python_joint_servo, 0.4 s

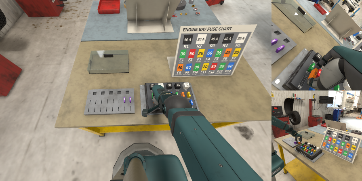R joints -90 -2 129 16 0, 45 445 114, 0 0 -100, 0 100 0, 13, tips 15 27 124, 15 66 125, 6 45 63. Torso joints 480. Base. Head 88 62. Camera -59 237 613, 2 47 -88, 100 -4 0
arm.servo_j([-1.570, -0.038, 2.248, 0.287, 0.000])
arm.gripper.move(0.013)
arm.move_thumb(0.015, 0.027, 0.124)
arm.move_index(0.015, 0.066, 0.125)
arm.move_middle(0.006, 0.045, 0.063)
torso.move(0.480)
base.move(0.000, 0.000, 0.000)
head.move(1.536, 1.082)

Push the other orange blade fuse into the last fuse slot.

arm.servo_j([-1.565, -0.018, 2.267, 0.249, -0.004])
arm.gripper.move(0.000)
arm.move_thumb(0.017, 0.044, 0.120)
arm.move_index(0.018, 0.050, 0.121)
